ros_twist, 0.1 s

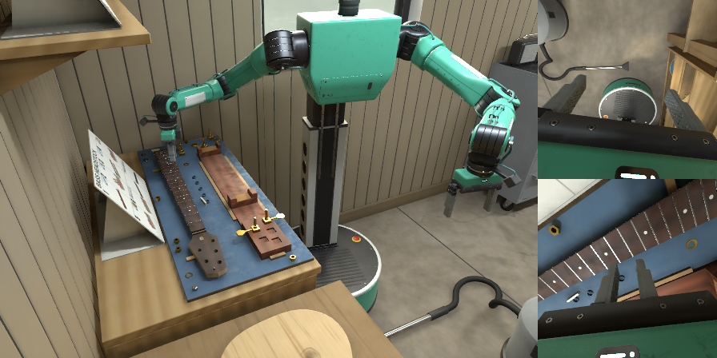R 63 -673 125, 0 -1 -100, -99 10 0, 24. L 701 130 197, 0 0 -100, 0 -100 0, 110. Base. Camera 1442 -556 833, -84 16 -52, 20 98 -2

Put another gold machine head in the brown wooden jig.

right_twist: {linear: {x: -0.101, y: -0.006, z: 0.003}, angular: {x: -0.01, y: 0.02, z: 0.10}}
right_gripper: {position: 0.024}
left_twist: {linear: {x: 0.000, y: 0.000, z: 0.000}, angular: {x: 0.00, y: 0.00, z: 0.00}}
left_gripper: {position: 0.110}
cmd_vel: {linear: {x: 0.000, y: 0.000}, angular: {z: 0.00}}
